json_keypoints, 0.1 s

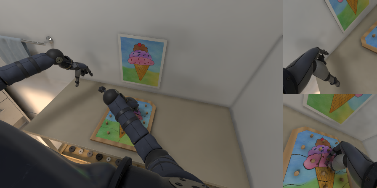R 535 1 45, -2 -1 -100, 89 -46 -1, 1, tips 15 34 124, 16 57 125, 6 43 69, -10 41 61, -22 41 55. L 637 310 131, 0 0 -100, -97 26 0, 72, tips 15 12 123, 15 -106 124, 7 -44 74, -10 -40 66, -21 -39 59. Base. Camera 62 -170 656, 71 16 -68, 25 -97 4
{"right": {"points": [537.0, 2.1, 164.9, 525.5, 6.2, 45.1, 544.2, -3.6, 44.8], "thumb": [15.2, 34.4, 124.1], "index": [15.9, 57.5, 125.2], "middle": [6.4, 43.5, 68.8], "ring": [-10.1, 41.1, 61.2], "little": [-21.7, 40.6, 54.9]}, "left": {"points": [636.7, 309.9, 250.6, 592.8, 322.0, 130.5, 681.4, 298.4, 130.8], "thumb": [14.8, 12.0, 123.1], "index": [14.9, -105.5, 123.7], "middle": [6.5, -43.9, 74.3], "ring": [-9.5, -40.1, 66.0], "little": [-21.0, -39.0, 59.4]}, "base": [0.0, 0.0, 0.000]}

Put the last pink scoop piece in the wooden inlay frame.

{"right": {"points": [536.3, 1.3, 162.2, 525.2, 5.7, 42.4, 543.0, -3.6, 42.1], "thumb": [15.2, 39.3, 123.2], "index": [16.6, 52.9, 123.7], "middle": [6.4, 43.4, 68.6], "ring": [-10.2, 41.3, 61.2], "little": [-21.4, 40.6, 54.8]}, "left": {"points": [636.4, 309.2, 250.9, 592.5, 321.3, 130.8, 681.0, 297.7, 131.0], "thumb": [14.7, 11.8, 122.8], "index": [14.9, -105.7, 124.0], "ring": [-9.5, -40.2, 66.1], "little": [-20.9, -39.0, 59.5]}}
